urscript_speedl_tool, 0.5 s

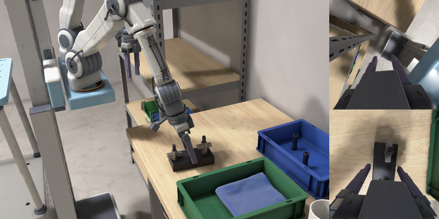R 46 656 961, 25 97 6, 23 0 -97, 80. L -166 515 1368, -3 100 -5, -62 -6 -78, 40. Camera 699, -3 45 89, 100 6 0

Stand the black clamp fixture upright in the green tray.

speedl(in_tool([-0.004, 0.000, 0.015, 0.00, 0.00, 0.00]), a=5) # right
rq_move(0) # right
speedl(in_tool([0.000, 0.000, 0.000, 0.00, 0.00, 0.00]), a=5) # left
rq_move(126) # left
